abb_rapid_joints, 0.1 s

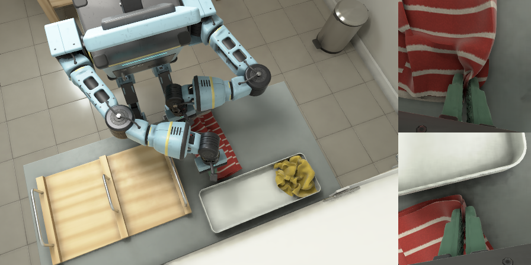R joints 115 -13 -92 48 -103 79 -118, 613 111 35, 27 4 -96, 0 -100 -4, 5. L joints 113 24 -94 128 73 -98 103, 383 83 17, 25 13 -96, 0 -99 -14, 7. Torso joints 410. Base. Camera 828 -75 1205, -32 16 -94, 35 94 4
T_ROB_R: MoveAbsJ [115.2,-12.8,-91.8,48.0,-102.8,78.7,-117.6], vmax, fine, tool0;
T_ROB_R: g_MoveTo 5.0;
T_ROB_L: MoveAbsJ [113.4,24.1,-94.2,128.1,72.6,-98.3,102.7], vmax, fine, tool0;
T_ROB_L: g_MoveTo 7.0;
Set_torso [409.8];
Set_base [0.0,0.0,0.0];

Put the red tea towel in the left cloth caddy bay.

T_ROB_R: MoveAbsJ [115.2,-12.9,-91.8,47.7,-102.8,78.7,-117.7], vmax, fine, tool0;
T_ROB_R: g_MoveTo 4.5;
T_ROB_L: MoveAbsJ [113.2,24.2,-94.6,128.0,72.3,-98.3,102.6], vmax, fine, tool0;
T_ROB_L: g_MoveTo 5.6;
Set_base [0.0,-0.1,0.0];
